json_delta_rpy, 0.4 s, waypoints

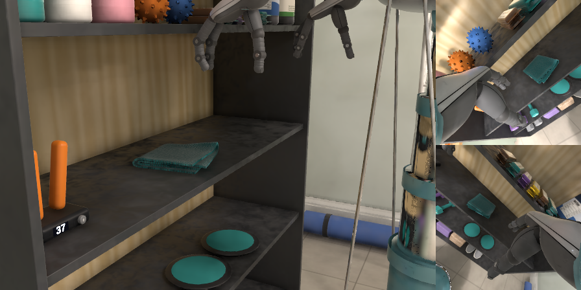R 270 -88 946, 0 0 -100, 100 0 0, 96, tips 15 -12 123, 21 106 124, 4 106 125. L 349 205 939, 1 0 -100, -100 -1 -1, 82, tips 15 2 124, 21 -95 126, 4 -95 125. Camera -1 922 1001, 45 -86 -25, -88 -47 0

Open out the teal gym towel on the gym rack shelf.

{"left": {"position": {"x": 4.4, "y": -29.7, "z": -87.4}, "rotation": {"roll": -0.2, "pitch": -2.2, "yaw": 2.4}, "grip": 0.48, "thumb": {"thumb_x": -0.1, "thumb_y": -19.2, "thumb_z": 0.0}, "index": {"index_x": 0.0, "index_y": 18.5, "index_z": 0.0}, "middle": {"middle_x": 0.0, "middle_y": 19.3, "middle_z": 0.1}}}
